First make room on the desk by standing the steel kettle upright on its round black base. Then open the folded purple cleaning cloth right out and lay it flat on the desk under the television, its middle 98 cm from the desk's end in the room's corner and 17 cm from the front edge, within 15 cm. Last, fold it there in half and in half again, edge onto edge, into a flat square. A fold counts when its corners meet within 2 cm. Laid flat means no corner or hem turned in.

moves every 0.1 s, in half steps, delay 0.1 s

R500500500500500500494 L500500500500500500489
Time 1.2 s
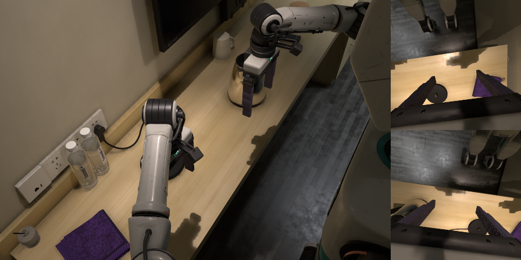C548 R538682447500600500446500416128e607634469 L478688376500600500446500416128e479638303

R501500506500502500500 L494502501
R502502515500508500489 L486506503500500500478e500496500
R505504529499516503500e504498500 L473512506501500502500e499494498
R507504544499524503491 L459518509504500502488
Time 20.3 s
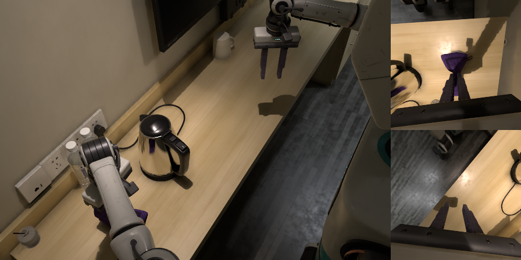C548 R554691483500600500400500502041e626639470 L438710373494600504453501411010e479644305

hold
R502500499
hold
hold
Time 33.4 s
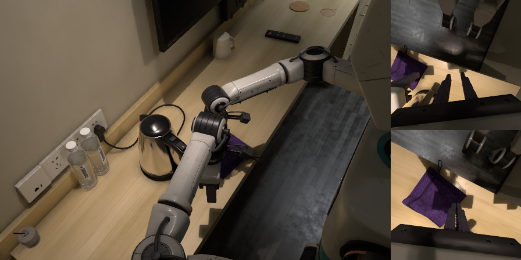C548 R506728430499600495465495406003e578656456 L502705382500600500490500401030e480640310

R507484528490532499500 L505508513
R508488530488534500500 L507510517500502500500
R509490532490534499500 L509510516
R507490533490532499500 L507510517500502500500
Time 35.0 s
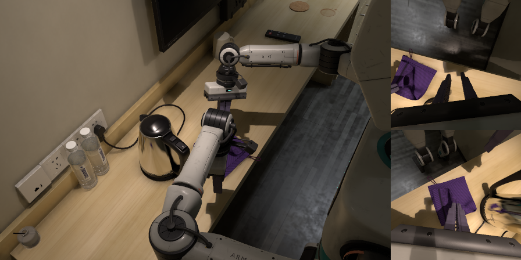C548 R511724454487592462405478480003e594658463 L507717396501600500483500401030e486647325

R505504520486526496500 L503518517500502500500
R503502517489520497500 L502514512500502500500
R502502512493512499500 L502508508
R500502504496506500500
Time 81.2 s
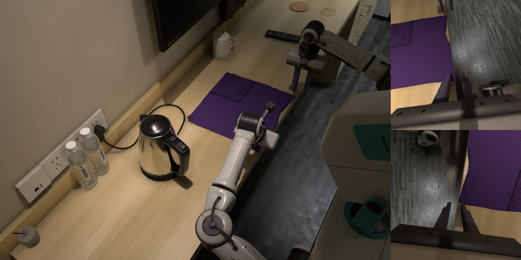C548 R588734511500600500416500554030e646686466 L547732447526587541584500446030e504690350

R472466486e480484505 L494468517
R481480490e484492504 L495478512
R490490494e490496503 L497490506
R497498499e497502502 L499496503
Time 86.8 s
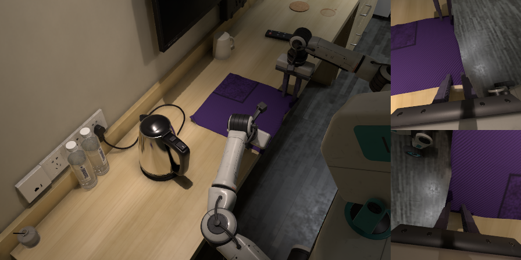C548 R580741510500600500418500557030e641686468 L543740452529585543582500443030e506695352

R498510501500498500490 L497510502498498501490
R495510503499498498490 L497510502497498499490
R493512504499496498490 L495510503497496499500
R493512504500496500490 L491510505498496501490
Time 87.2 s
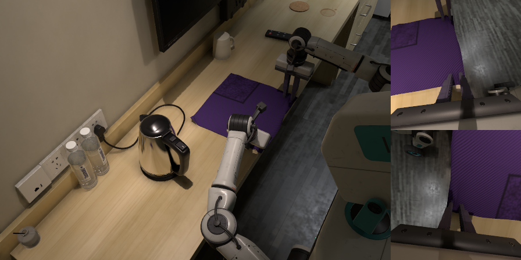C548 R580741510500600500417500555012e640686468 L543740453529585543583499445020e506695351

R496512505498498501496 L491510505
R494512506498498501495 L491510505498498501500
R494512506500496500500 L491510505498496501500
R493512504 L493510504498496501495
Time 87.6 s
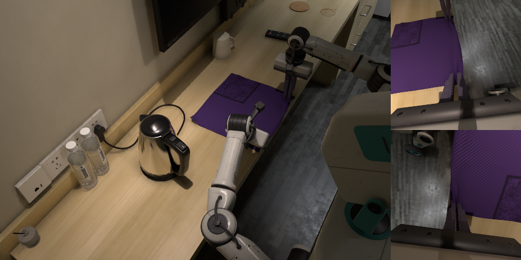C548 R579741511500600500415500553004e639686468 L542740453528585544584500446004e506695352

R493512504500498500500 L493510504498496501495
R494512506500496500500 L490510503
R494512506 L492510502498496501500
R496510505500498500500
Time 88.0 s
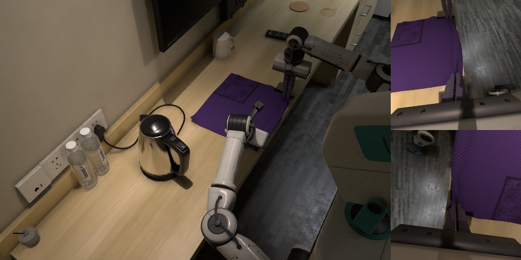C548 R578741512500600500414500552004e638686468 L541740454528585545586500448004e506695352

R497506502 L495506503499498503490
R497498502 L493500504499500503500
R494486506500502500500 L490488506
R491472508500504500500 L490476506502502503500
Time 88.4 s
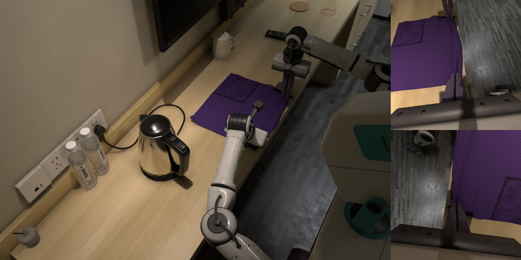C548 R577740512500600500414500552004e637685469 L540739455526585545586500448003e506694352

R488464507 L491470505
R490466506500502500500 L491470505504502502500
R493476504500502500500 L494476506
R497484502500502500500 L495486503
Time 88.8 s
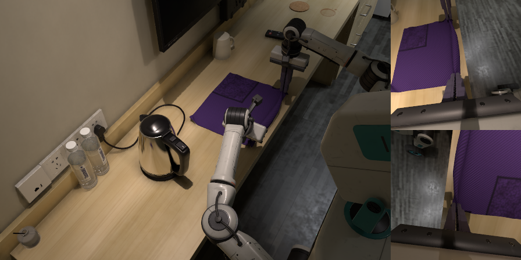C548 R575733514500600500416500554004e633683469 L538732456526585546585503447003e507690352

L498494501
L498498501
hold
L500500500500502500500
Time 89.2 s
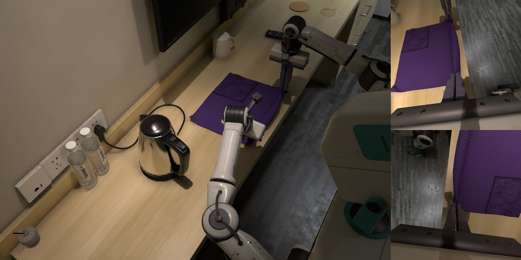C548 R575732514500600500416500554004e632683469 L538732456526585546585503447003e507690352

R500500500
hold
L500502500
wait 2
R498500501 L498498501
R491492505501500502500 L491492505502498503500
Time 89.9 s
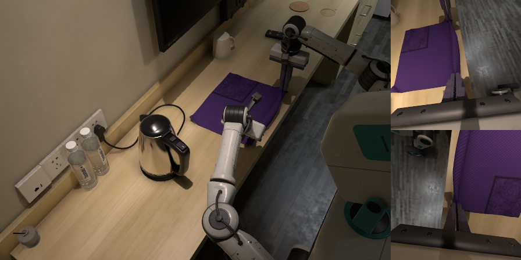C548 R575732514500600500416500554004e632683469 L538732456526585546584503446003e507690352

R482482513505500504500 L484482512504498507500
R468470520508500507500 L470470519508496509500
R458462528509500508500 L458460528510494513500
R452462532512500509500 L452462534514492517500
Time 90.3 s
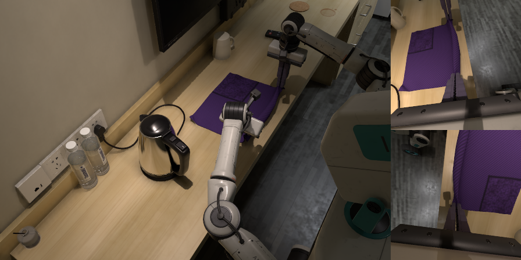C548 R568726518495600505416494554004e627680469 L531726460518584551585512449003e509686353

R448466534515500510500 L449468536518490520500
R448474534516500507500 L446476535521488520500
R448484534514500508500 L446484535523488519500
R448498534514500508500e469492499 L448496534523490519500
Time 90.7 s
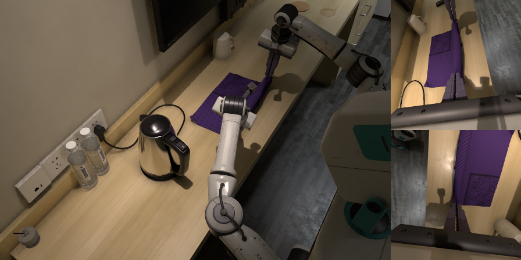C548 R558720525490599514417484553004e618677469 L521720467504578562586529458003e508683352

R446512535513502506500e470496496 L446508535523490517500e488524491
R446524535513502506500 L447524537523490512500
R447534537512500505500 L449534536524490510500
R451536535512500505500 L452534532524492510500
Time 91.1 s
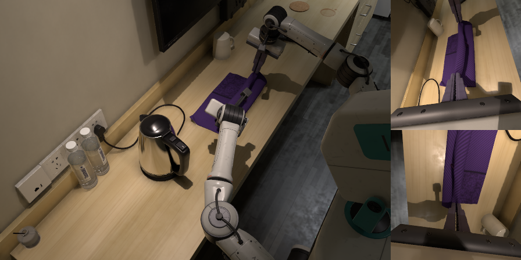C548 R545725533485596523418475551004e609678468 L508724476489565575584546473003e505689351

R456534527509500504500 L456534527520494507500
R464532522506500503500 L464532522515494506500
R471530518506500503500 L471532518512494505500
R478528517 L477528516511496503500
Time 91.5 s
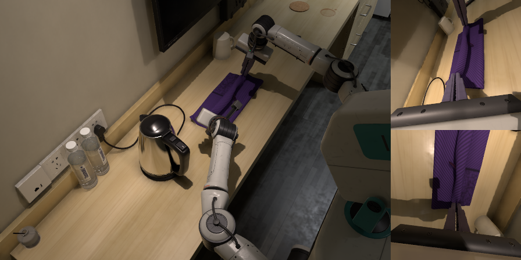C548 R536732538483594529419470550004e601681467 L500732481483554582583553483003e505696351

R481524515504500502500 L480526514508496502500
R483518510 L484520509505496502500
R491512508503500501514 L491512505503498501515
L495504503
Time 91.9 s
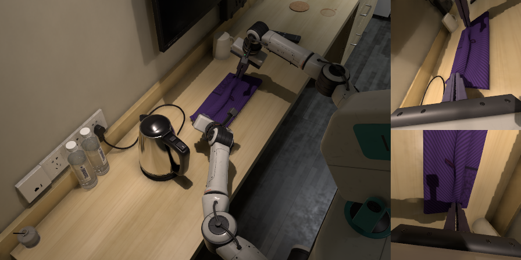C548 R533736541482594530419468549004e596683466 L496736483481551584583554487003e506700351

R500502500
hold
hold
hold
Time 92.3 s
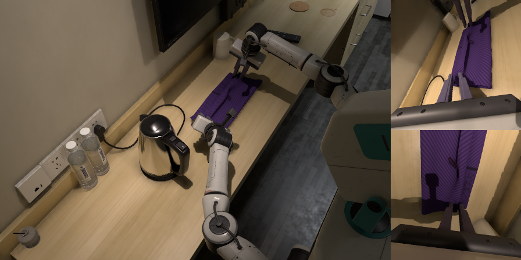C548 R533737541482593531419468549018e597683466 L496736483480550584583554487018e507700351

R498500501 L500504500502500499500
R493498504501500502500 L495502503503500501500
R488498507505500504500 L489500509506500503500
R482494513508500507500 L480496514512500505500
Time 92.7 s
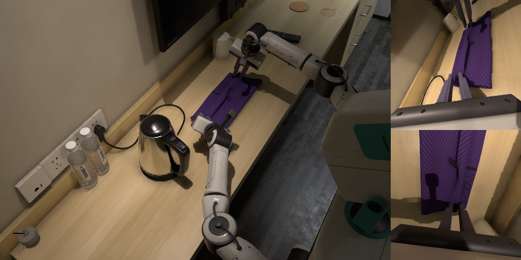C548 R532736541481593531419467549018e596683466 L495736484480548585583555488018e507701351

R478486517508500507500 L475488517514498504500
R478470515511500507500 L478474515514498504500
R484456509511500507500 L487462510511500503500
R494458506507500505500 L493462504506500503500
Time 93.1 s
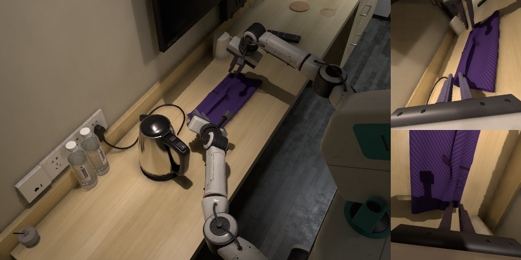C548 R528732544476589538421459546018e597681466 L491732487478540589581558494018e507702351

R497468502504500502500 L497470502
R500484500503500501500 L500484500
hold
hold
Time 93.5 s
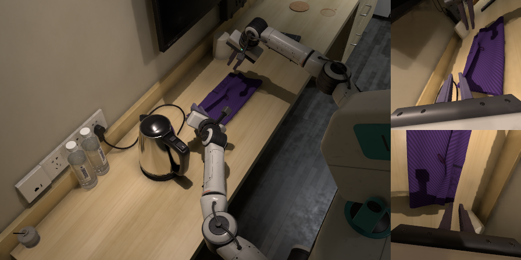C548 R527726545475588541422456545018e598680466 L490727487478538590580559495018e506700351

hold
hold
hold
hold
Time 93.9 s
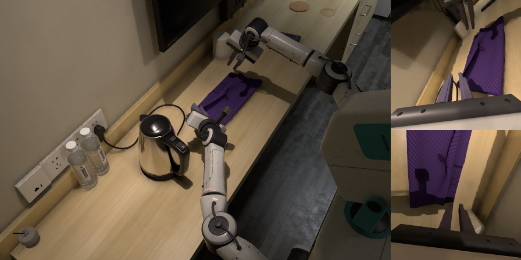C548 R527726545475588541422456545018e598680466 L490727487478538590580559495018e506700351

hold
R498498492498504504497 L506496490497500499500
R494498485494512506495 L512490477493500499500
R491496475491520508500 L521482456487500498500
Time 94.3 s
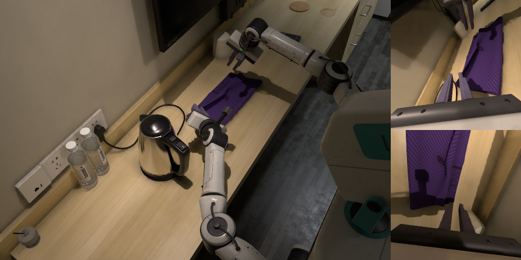C548 R526726543474588540425456549012e599680467 L491726485478540589580559494018e504699349

R487496466490526510500 L530478439484502495500
R487494461488530511500 L536472426481504495500
R486496460486532512496 L540470420476504495508
R485496458485530513500 L542472416476504495500e470448464
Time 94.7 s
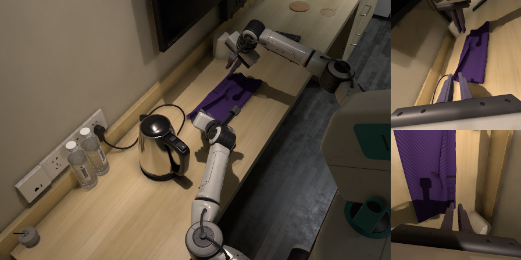C548 R523725534475589537445455570007e600679467 L500719467481554582582554483018e495692340

R486496460485530513500 L544474415476504495516
R485496460485530511500 L540480413476504495500
R484494459486530512492 L539482411476506495515
R484494459486532512500 L541484410476506495500
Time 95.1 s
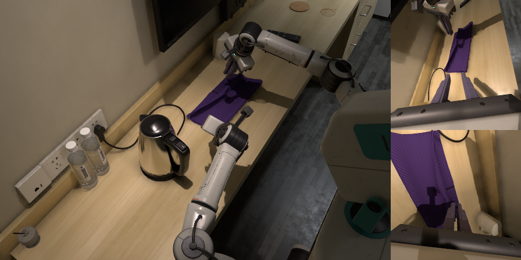C548 R520724525475591534467459585000e601678467 L509715447486568572583548472041e490682332

R486496462486532512500 L543484409475506496507
R485496460486530512500 L541486410475506496500
R485496460486530512500 L541486410476506495500
R481498458485530511500 L537486415479504496500
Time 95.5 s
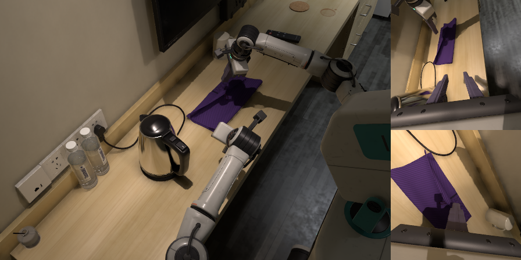C548 R517723517474592531489466593000e601678467 L517712430490578562583541462048e487676325

R476502454485530511500 L532486427480504497500
R470506451485532511500 L525492447485504497500
R466508448487532510500e480494493 L517494465489502497503
R464510445486532508500 L508498482
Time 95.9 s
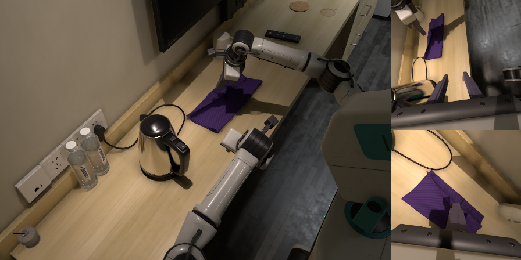C548 R510724506474593527515476596000e598677466 L522710417493584553583535456048e487672321

R464508445485532511500
R463510447485532511500 L500500500
R463510447486530508500
R463512447486530508500
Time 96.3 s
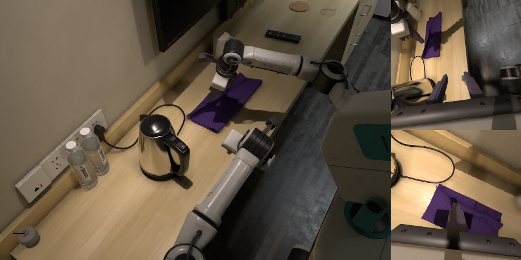C548 R501726493474594523542490590000e592677464 L523709417493585553583534456051e487672321

R465516451487528510500
R472524463491520508500
R477534476495512503500
R480542486
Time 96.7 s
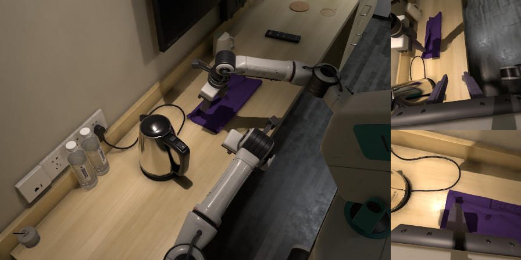C548 R495732485473594521554497584000e587680462 L523709417493585553583534456051e487672321

R481544495
R479532507501500502500
R477520516502500503500
R474510524502500503500
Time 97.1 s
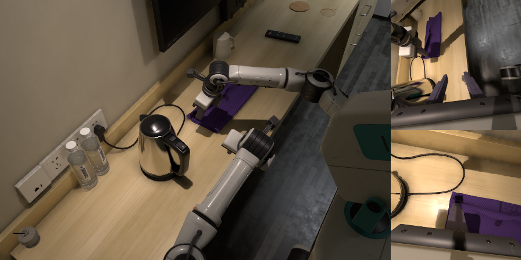C548 R491738487472594522555497584000e584683461 L523709417493585553583534456051e487672321

R475504528502500503500
R485502531504500502500
R504502535
R519500538
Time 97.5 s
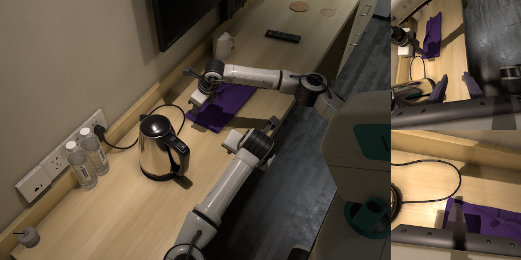C548 R489739494471593523555496584000e580684459 L523709417493585553583534456051e487672321

R530500541503500501500
R535500542
R535500542502500499500
R536500544
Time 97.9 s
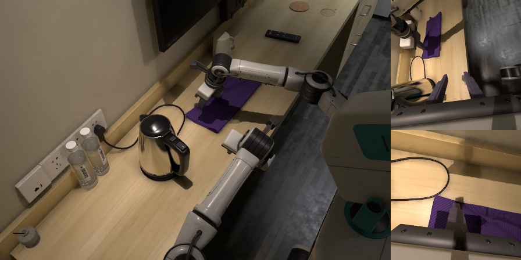C548 R496739504471593524555495584000e586684462 L523709417493585553583534456051e487672321

R537500546503502498500
R537500546
R534500540503500498500
R523500524
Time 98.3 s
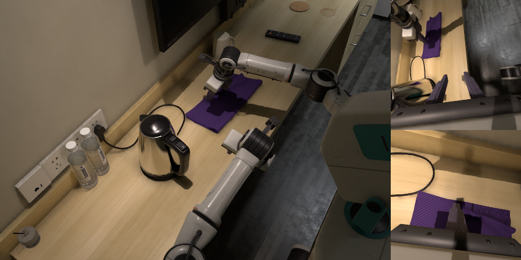C548 R503739512472592526555493583000e590685464 L523709417493585553583534456051e487672321

R507500508
hold
R500500500
hold
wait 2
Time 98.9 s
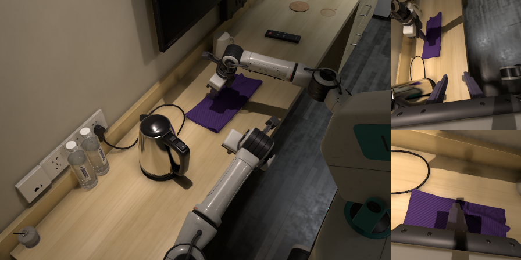C548 R504739513472592527555492583000e591685464 L523709417493585553583534456051e487672321

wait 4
R504488495497500499514
R509476492495500498535
R522468494492500498500
R538466499490500499540
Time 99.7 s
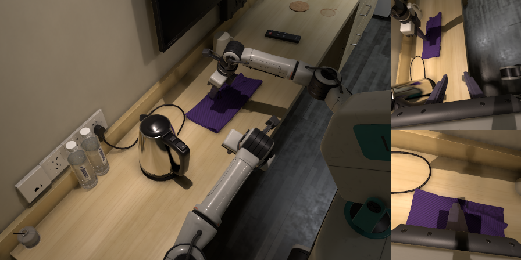C548 R508734512474594522555496583010e592683465 L523709417493585553583534456051e487672321

R559472510490498499540
R573484519491498496540
R577496523493500495530
R576504524495500496500
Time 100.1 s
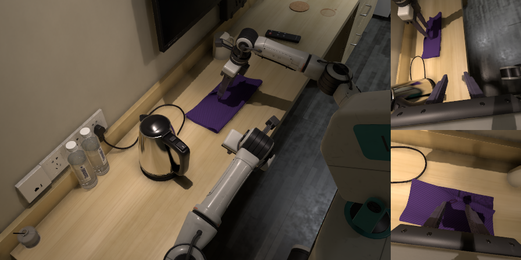C548 R524731516475595517554499584070e602682468 L523709417493585553583534456051e487672321

R569514525497500495500
R559526524497500495500
R539532519
R514530517501500502500
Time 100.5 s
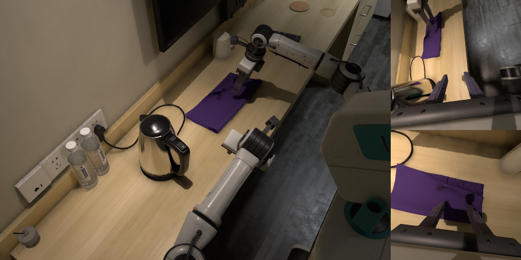C548 R534736521478596515554499584070e611684470 L523709417493585553583534456051e487672321

R493520520503500505500
R481510523504500507500
R473504525504500507500
R469500527507500508500
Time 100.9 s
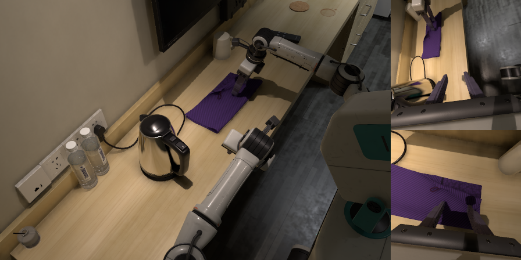C548 R530739527473594518554500584070e609686469 L523709417493585553583534456051e487672321

R469498527507500508500
R470500528507500508500
R468500529508500509500
R470500528508500509500
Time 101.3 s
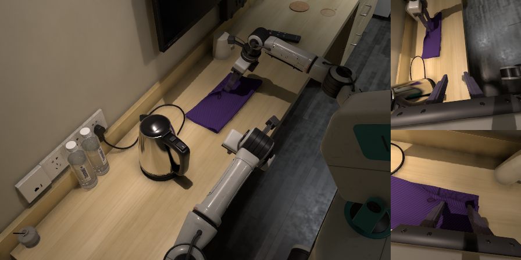C548 R524739532467592522554499584070e602687468 L523709417493585553583534456051e487672321

R470500528509500511500
R467500528511500515500
R468500529512502516500
R470500528511502515500
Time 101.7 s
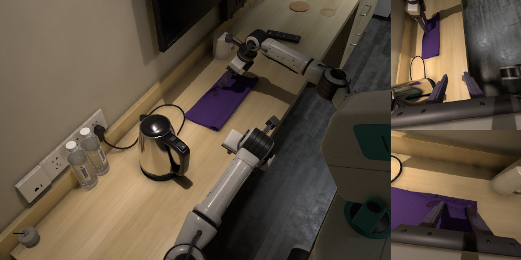C548 R517739539457586529555499584070e600688468 L523709417493585553583534456051e487672321

R474488519509500511500
R482474508505500509490
R492458493503500505490
R500448475499500498490e517470502
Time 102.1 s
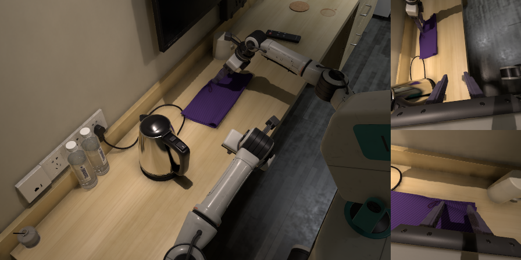C548 R513733540453582532555499584070e599688468 L523709417493585553583534456051e487672321

R509446451494500490500
R515452434488500484465
R518464442488500484500
R514474455490500487500
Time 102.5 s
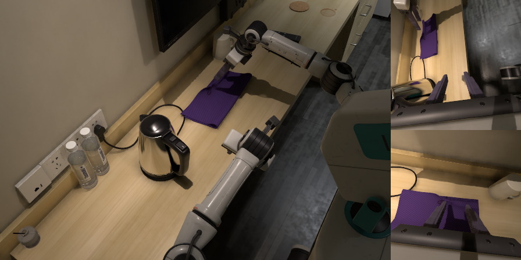C548 R516722527462589526555499584060e602680467 L523709417493585553583534456051e487671321

R507486475
R502496492
hold
hold
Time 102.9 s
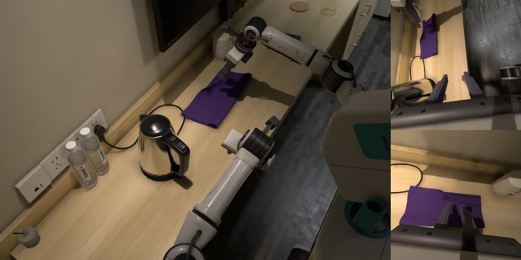C548 R517721525463590525555499584029e602679467 L523709417493585553583534456051e487671321

hold
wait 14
R500502500499500498530
R501508497498500497500
R500518491498500497540
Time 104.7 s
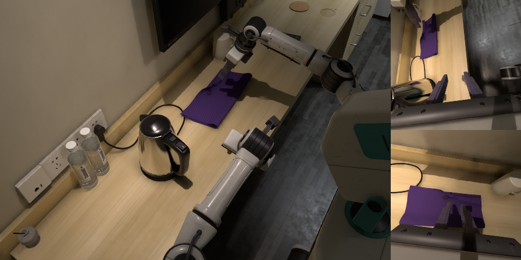C548 R517722525464590524555499584029e601679467 L523709417493585553583534456051e487671321

R499532487494500494540
R500544484492500491540
R499548482492498491540
R499544482493500492530
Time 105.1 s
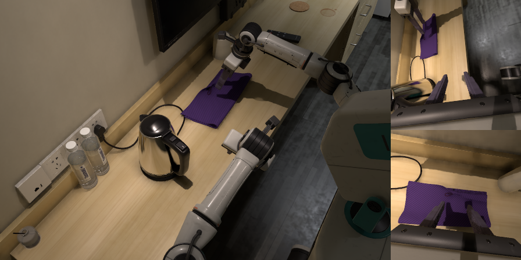C548 R517730521470593520554500584090e598682467 L523709417493585553583534456051e487671321

R500536488494500494500
R500532491
R500528496
R501524497
